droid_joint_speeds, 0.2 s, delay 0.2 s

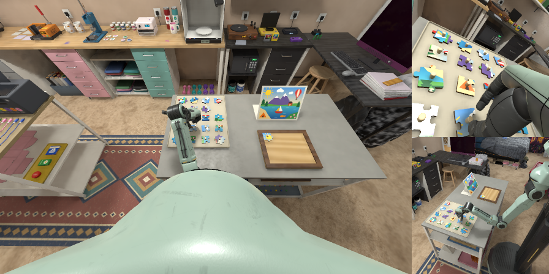R joints -16 19 105 -26 -95 35, 650 80 59, 0 0 -100, 88 -47 0, 12, tips 20 34 149, 21 77 150, 8 52 89, -14 49 80. Torso joints 587. Base. Head 0 57. Camera 99 -18 755, 54 1 -84, 0 -100 -1

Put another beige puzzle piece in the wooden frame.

[0.00, -0.04, -0.06, 0.00, 0.09, 0.04, 0.90, 0.000, 0.000, 0.000, 0.000, 0.000, 0.000, 0.000, 0.000, 0.000, 0.000, 0.000, 0.000, 0.000, 0.000, 0.000, 0.00, 0.00, 0.00]
